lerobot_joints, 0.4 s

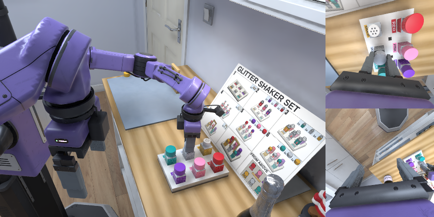R joints 168 65 49 124 -3 -129 98, 334 -260 323, 0 0 -100, 0 100 0, 94. L joints 75 22 108 85 -61 -125 -72, 531 56 84, 0 0 -100, 7 -100 0, 34. Torso joints 730. Base. Camera 490 -527 654, -7 81 -59, 100 9 1
{"right_j1.pos": 168.1, "right_j2.pos": 65.5, "right_j3.pos": 49.1, "right_j4.pos": 123.9, "right_j5.pos": -3.0, "right_j6.pos": -128.7, "right_j7.pos": 98.1, "right_grip.pos": 100, "left_j1.pos": 74.7, "left_j2.pos": 21.7, "left_j3.pos": 107.6, "left_j4.pos": 85.2, "left_j5.pos": -61.2, "left_j6.pos": -125.2, "left_j7.pos": -72.1, "left_grip.pos": 36, "t1.pos": 730.0, "forward.pos": 0.0, "left.pos": 0.0, "turn_left.pos": 0.0}

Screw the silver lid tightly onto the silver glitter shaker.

{"right_j1.pos": 168.1, "right_j2.pos": 65.5, "right_j3.pos": 49.1, "right_j4.pos": 123.9, "right_j5.pos": -3.0, "right_j6.pos": -128.8, "right_j7.pos": 98.1, "right_grip.pos": 100, "left_j1.pos": 67.2, "left_j2.pos": 19.1, "left_j3.pos": 117.0, "left_j4.pos": 85.6, "left_j5.pos": -63.6, "left_j6.pos": -135.0, "left_j7.pos": -130.7, "left_grip.pos": 25, "t1.pos": 729.8, "forward.pos": 0.0, "left.pos": 0.0, "turn_left.pos": 0.0}
